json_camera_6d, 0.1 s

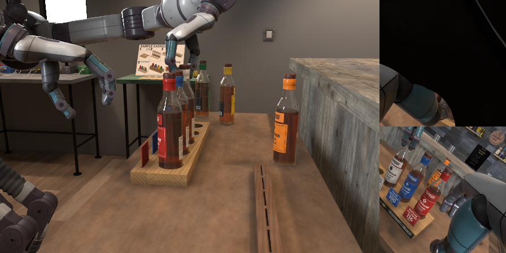R -219 -50 740, 33 89 31, 91 -39 14, 60, tips 21 18 153, 30 98 155, 6 98 155. L -20 -154 992, 0 97 23, 81 -13 57, 19, tips 23 -36 153, 31 -73 154, 5 -78 155. Camera 335, 0 -97 -25
{"right": {"position": [-0.219, -0.050, 0.740], "rotation": [-0.246, -0.240, 0.939, 0.911, -0.387, 0.140], "gripper": 0.060, "thumb": [0.021, 0.018, 0.153], "index": [0.030, 0.098, 0.155], "middle": [0.006, 0.098, 0.155]}, "left": {"position": [-0.020, -0.154, 0.992], "rotation": [-0.587, -0.185, 0.788, 0.810, -0.134, 0.571], "gripper": 0.019, "thumb": [0.023, -0.036, 0.153], "index": [0.031, -0.073, 0.154], "middle": [0.005, -0.078, 0.155]}}

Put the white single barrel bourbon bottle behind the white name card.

{"right": {"position": [-0.219, -0.050, 0.740], "rotation": [-0.246, -0.240, 0.939, 0.911, -0.387, 0.140], "gripper": 0.060, "thumb": [0.021, 0.018, 0.153], "index": [0.030, 0.099, 0.155], "middle": [0.006, 0.098, 0.155]}, "left": {"position": [-0.020, -0.154, 0.992], "rotation": [-0.586, -0.185, 0.789, 0.810, -0.134, 0.571], "gripper": 0.024, "thumb": [0.023, -0.032, 0.153], "index": [0.031, -0.078, 0.154], "middle": [0.005, -0.083, 0.155]}}
